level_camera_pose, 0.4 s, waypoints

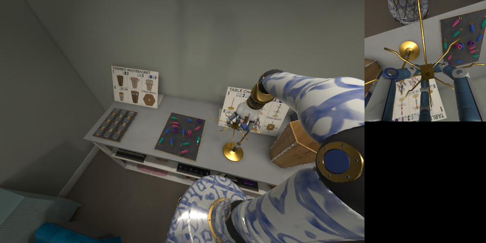R 259 474 348, -8 99 7, -51 -10 85, 24, tips 0 -19 145, 21 12 146, -15 8 144. Base. Head 20 52. Camera 1608, 0 79 62, 100 0 0
R565619337492599507449490585024t500500500i500500500m500500500 B500500500 E500500

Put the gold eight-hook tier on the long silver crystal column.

R592619339492599507464490593010t500504499i489493495m505501498
